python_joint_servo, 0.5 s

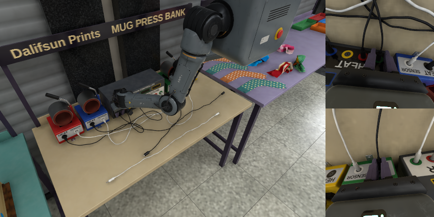R joints 26 7 -54 63 -31 -62 80, 474 -18 850, 23 0 -97, -1 100 0, 13. L joints 1 13 19 72 -32 -53 12, 468 431 848, 35 0 -94, 0 100 0, 25. Torso joints 638. Base. Camera -450 789 1730, 59 -46 -66, -61 -79 0
right.servo_j([0.456, 0.114, -0.937, 1.101, -0.540, -1.080, 1.396])
right.gripper.move(0.013)
left.servo_j([0.022, 0.234, 0.335, 1.260, -0.556, -0.925, 0.208])
left.gripper.move(0.025)
torso.move(0.638)
base.move(0.000, 0.000, 0.000)

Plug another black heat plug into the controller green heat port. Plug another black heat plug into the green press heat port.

right.servo_j([0.450, 0.128, -0.965, 1.120, -0.501, -1.070, 1.397])
right.gripper.move(0.000)
left.servo_j([0.025, 0.234, 0.334, 1.259, -0.555, -0.926, 0.208])
